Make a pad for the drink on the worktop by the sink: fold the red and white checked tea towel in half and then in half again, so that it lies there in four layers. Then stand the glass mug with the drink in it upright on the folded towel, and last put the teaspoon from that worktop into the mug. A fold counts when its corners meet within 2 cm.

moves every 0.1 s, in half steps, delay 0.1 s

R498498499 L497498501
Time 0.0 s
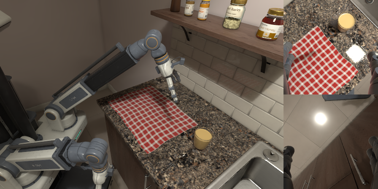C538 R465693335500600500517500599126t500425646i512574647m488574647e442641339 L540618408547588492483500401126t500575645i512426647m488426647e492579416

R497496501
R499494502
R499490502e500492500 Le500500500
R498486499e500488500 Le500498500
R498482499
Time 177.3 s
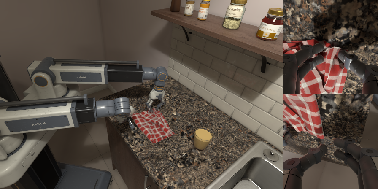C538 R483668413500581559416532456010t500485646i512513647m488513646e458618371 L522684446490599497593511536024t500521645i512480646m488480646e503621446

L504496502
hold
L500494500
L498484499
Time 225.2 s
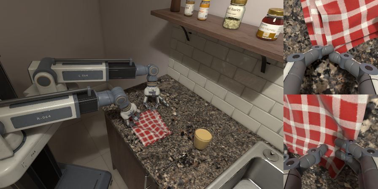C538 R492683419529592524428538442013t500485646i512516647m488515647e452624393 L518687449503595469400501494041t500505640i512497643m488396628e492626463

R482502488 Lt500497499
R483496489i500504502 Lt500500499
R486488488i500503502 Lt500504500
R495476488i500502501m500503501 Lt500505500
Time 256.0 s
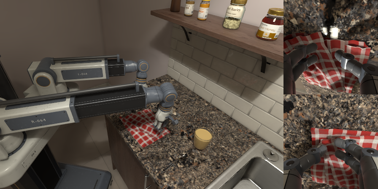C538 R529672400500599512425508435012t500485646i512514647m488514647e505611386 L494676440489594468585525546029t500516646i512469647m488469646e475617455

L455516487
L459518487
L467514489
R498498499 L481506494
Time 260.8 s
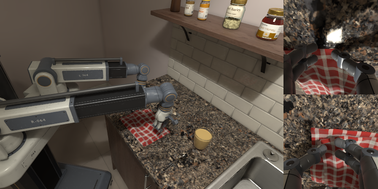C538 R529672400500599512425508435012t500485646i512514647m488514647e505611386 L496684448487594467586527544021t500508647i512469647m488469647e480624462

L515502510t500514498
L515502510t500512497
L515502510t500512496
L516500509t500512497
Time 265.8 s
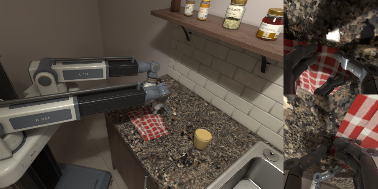C538 R528684444502590543423529443012t500485646i512513646m488514647e504626408 L510684456487594467586527544029t500515644i512469647m488469646e495625469

Ri500503501 L506502501
L510502503
L511502504
Ri500504501 L511502504
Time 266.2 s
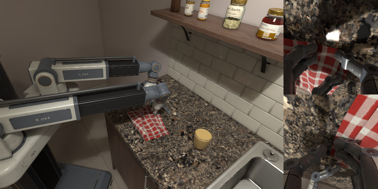C538 R528684444502590543423529443012t500485646i512513646m488514647e504626408 L512684457487594467586527544029t500515644i512469647m488469646e496625470

L511502504
L510502503
L510502503
L510502503
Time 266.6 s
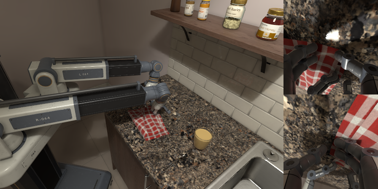C538 R528684444502590543423529443012t500485646i512514646m488514647e504626408 L514684458487594467586527544029t500515644i512469647m488469647e499625470

L507502504
hold
L500502500
hold
R498498499i500504502
R499482497
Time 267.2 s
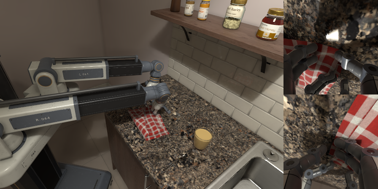C538 R528684444502590543423529443012t500485646i512514646m488514647e504626408 L515684458487594467586527544029t500515644i512469647m488469646e499625471

R500466491
R498460474495500502500i500500499
R495464454488500500500i500498499
R494468435484498500500i500497499
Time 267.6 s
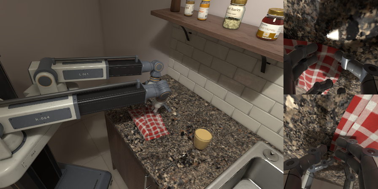C538 R528677440501591541423527443013t500485646i512516647m488514647e503619405 L515684458487594467586527544029t500515644i512469647m488469647e499625471

R493472421481498501500
R495474417479498500500
R494476419479498500500
R494474419479498500500
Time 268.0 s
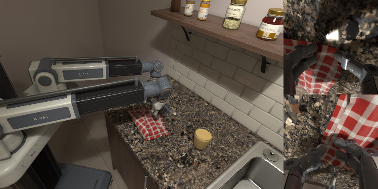C538 R526672423501596528424519438012t500485646i512514647m488514647e502612397 L515684458487594467586527544029t500515644i512469647m488469646e499625471

R493476421481498501500
R494480431483498502500
R496482448486498501500
R497488471
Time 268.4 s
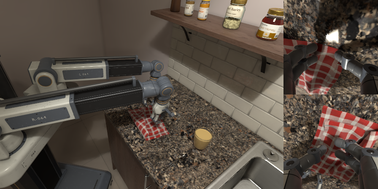C538 R525668407500599515424510435012t500485646i512514647m488514647e501607390 L515684458487594467586527544029t500515644i512469647m488469646e499625471

hold
hold
hold
hold
R502502501497484496500t500496500i500504500m500504500
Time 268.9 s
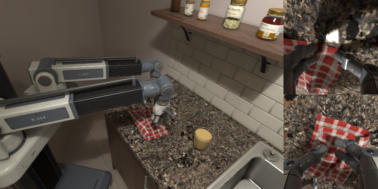C538 R525667405500599513425509435012t500485646i512514647m488514647e501607390 L515684458487594467586527544029t500515644i512469647m488469646e499625471

R505504503497466494500t500488500i500512500m500512500 L500502496
R507504504496452491500t500485500i500516500m500515500 L501502494
R509506505495444488500 L501502494
R509508505496440486500i500507500 L501502494
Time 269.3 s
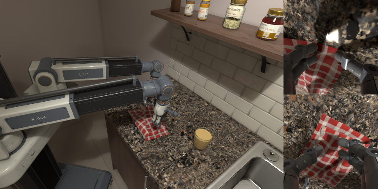C538 R527668406502599511446510417035t500473646i512525647m488525647e502608392 L516684458487594468585527544029t500515644i512469647m488469647e500624470

R509510505496438486500 L502502492
R509510505495438488500 L500502491
R509512505492440489500 L500502491
R507514504492440489500 L500504491t500507502
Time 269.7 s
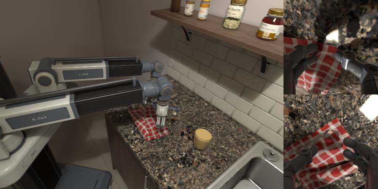C538 R529671407506599509489510401043t500469646i512530647m488530647e502611394 L516684457487594468585527544030t500516645i512469647m488469646e500624469

R505514503491440491500 L500504491
R504512500493448492500 L500504491
R504510500495460493500 L500504491
R503504499497478496500
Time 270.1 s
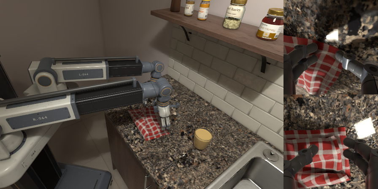C538 R531674408510599507530504405043t500469646i512530647m488530647e501613395 L516684456487594468585527544030t500517644i512469647m488469647e500624469

R500500500
hold
hold
L497488496
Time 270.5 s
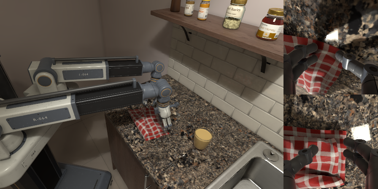C538 R531675408510599507536503407043t500469646i512530647m488530647e501614395 L516684456487594468586527544030t500517644i512469647m488469646e500624469

L496476495498500499500
L484468491496498491500
L472468489494496481500
L460472485492496473500
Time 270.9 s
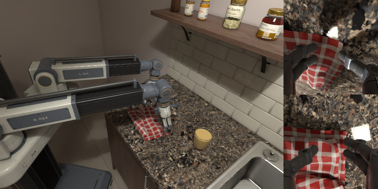C538 R531675408510599507536503407043t500469646i512530647m488530647e501614395 L514679454494594465587522545036t500523647i512469647m488469646e493620468

L456478481492494468500
L456482481492494468500
L461484483492496473500
L478488490495498484500
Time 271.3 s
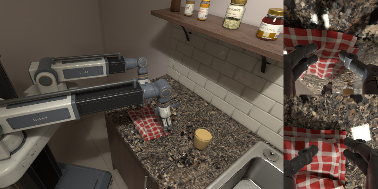C538 R531675408510599507536503407043t500469646i512530647m488530647e501614395 L506675450516590460588505547037t500523647i512469647m488469646e472619466

hold
L498498499
hold
hold
hold
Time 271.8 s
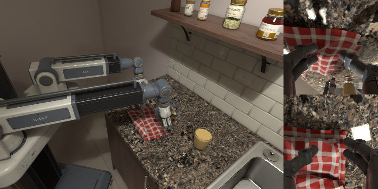C538 R531675408510599507536503407043t500469646i512530647m488530647e501614395 L505675450518590460588504548037t500523647i512469647m488469647e470618466

L488498500489496503500
L477498504478494506500
L470500504471494507500
L469500503468494508500
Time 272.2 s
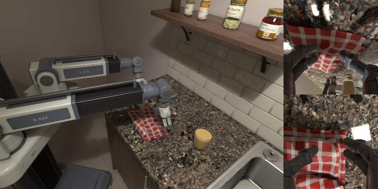C538 R531675408510599507536503407043t500469646i512530647m488530647e501614395 L501675450517584449586513550037t500523647i512469647m488469646e468621472

L468502505467492510500
L468504505469492511500
L469506503469494511500
L469508503468494508500
